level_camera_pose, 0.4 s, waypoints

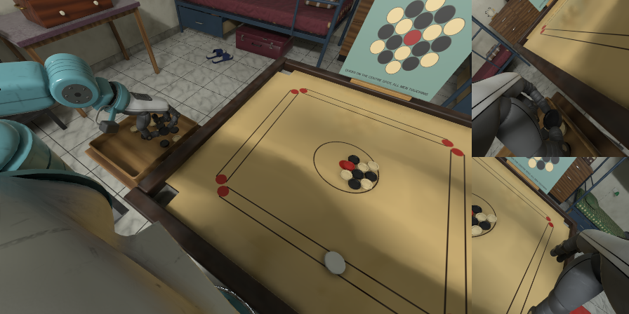R 397 270 50, 0 100 0, 67 0 74, 96, tips 15 -12 123, 21 106 124, 4 106 125. L -196 386 366, 0 100 1, -71 1 -70, 14, tips 17 -26 106, 18 -66 108, 6 -44 65. Camera 1141, 0 81 59, 100 0 0
R599568262500600500567500574096t500500500i500500500m500500500 L451597341500600501429501430014t500500500i500500500m500500500

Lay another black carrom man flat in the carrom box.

R599568263500600500567500574096 L442612339500600500430500429010t500498499i501504499
